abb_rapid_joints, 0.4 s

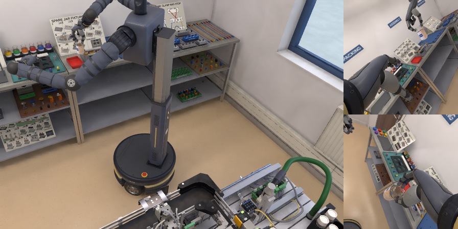R joints 101 18 -99 113 -120 84 -82, 490 13 356, 0 0 -100, 100 0 0, 29, tips 14 24 124, 23 69 125, 6 68 125, -10 43 55, -22 42 51. L joints 39 39 -5 62 101 -92 -76, 583 329 292, 15 -48 -86, -25 83 -50, 96, tips 15 12 123, 21 -106 124, 4 -106 125, -13 -107 122, -28 -104 102. Torso joints 881. Base. Camera -609 1450 1247, 21 -73 -65, -94 -34 8
T_ROB_R: MoveAbsJ [101.0,18.4,-99.4,113.4,-119.7,84.4,-81.5], vmax, fine, tool0;
T_ROB_R: g_MoveTo 29.4;
T_ROB_R: Set_thumb [14.2,24.3,124.4];
T_ROB_R: Set_index [23.4,69.2,125.2];
T_ROB_R: Set_middle [6.1,68.2,124.9];
T_ROB_R: Set_ring [-10.5,43.3,55.5];
T_ROB_R: Set_little [-21.9,41.9,50.5];
T_ROB_L: MoveAbsJ [38.8,38.7,-5.2,62.5,100.9,-92.0,-76.2], vmax, fine, tool0;
T_ROB_L: g_MoveTo 96.0;
T_ROB_L: Set_thumb [15.0,12.0,123.1];
T_ROB_L: Set_index [21.1,-105.7,124.2];
T_ROB_L: Set_middle [4.0,-106.2,125.3];
T_ROB_L: Set_ring [-12.5,-106.9,121.5];
T_ROB_L: Set_little [-28.1,-104.4,102.2];
Set_torso [881.4];
Set_base [0.0,0.0,0.0];

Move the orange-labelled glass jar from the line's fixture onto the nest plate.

T_ROB_R: MoveAbsJ [101.1,18.6,-99.3,113.7,-119.7,84.5,-81.4], vmax, fine, tool0;
T_ROB_R: g_MoveTo 14.7;
T_ROB_R: Set_thumb [15.9,44.1,119.4];
T_ROB_R: Set_index [22.0,58.2,122.4];
T_ROB_R: Set_middle [5.6,59.8,121.6];
T_ROB_R: Set_ring [-10.7,43.7,55.2];
T_ROB_R: Set_little [-21.1,41.0,51.3];
T_ROB_L: MoveAbsJ [38.4,38.9,-5.1,63.2,101.0,-91.8,-75.9], vmax, fine, tool0;
Set_base [80.5,-9.8,-14.4];
